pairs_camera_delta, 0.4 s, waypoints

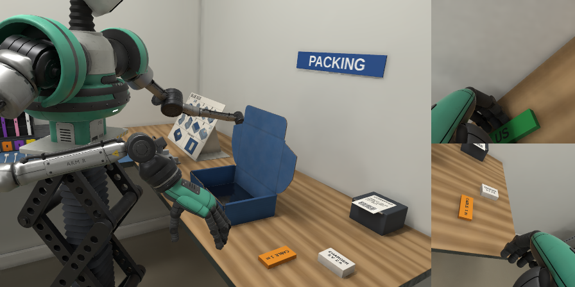R -38 190 629, -4 95 30, 100 3 3, 73, tips 15 3 125, 21 91 126, 4 91 125, -13 91 122, -27 93 108. L 193 52 1553, -7 91 42, -85 16 -50, 45, tips 15 -14 124, 21 -72 125, 4 -74 125, -12 -75 122, -27 -73 109. Base. Camera 524, 4 -95 -30

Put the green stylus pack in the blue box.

R: position x=+0 y=+0 z=+0 grip=+1 thumb thumb_x=+1 thumb_y=+0 thumb_z=+0 index index_x=+0 index_y=+0 index_z=+0 middle middle_x=+0 middle_y=+1 middle_z=+0 ring ring_x=+0 ring_y=+1 ring_z=+0 little little_x=+0 little_y=+0 little_z=+0 | L: position x=+0 y=+0 z=+0 rotation rx=+0.1 ry=-0.4 rz=-0.2 grip=-14 thumb thumb_x=+0 thumb_y=-7 thumb_z=+0 index index_x=+0 index_y=+8 index_z=+0 middle middle_x=+0 middle_y=+8 middle_z=+0 ring ring_x=+0 ring_y=+8 ring_z=+0 little little_x=+0 little_y=+7 little_z=+0 | base forward=+0 left=+0 turn_left=-0.1
